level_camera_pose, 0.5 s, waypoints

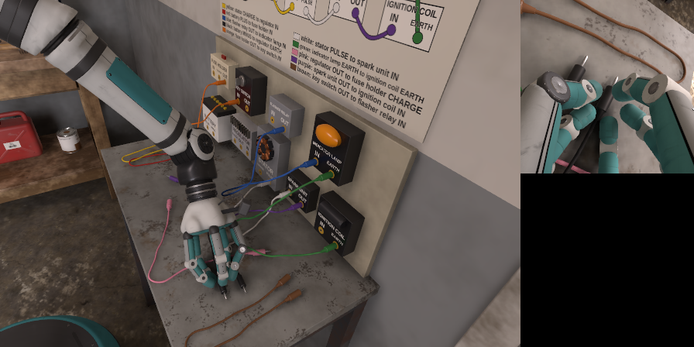R -51 531 385, 27 73 -63, -96 22 -16, 25, tips 0 -21 147, 20 -6 147, 12 17 147, -10 17 146, -18 -6 146. Base. Camera 553, 3 59 80, 100 -5 0
R487633346527573437404522484025t500500500i500500500m500500500r500500500l500500500 B500500500

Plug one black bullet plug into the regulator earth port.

R487634346526573437404522484026t500502500i498500500m499498500r496499501l498500500
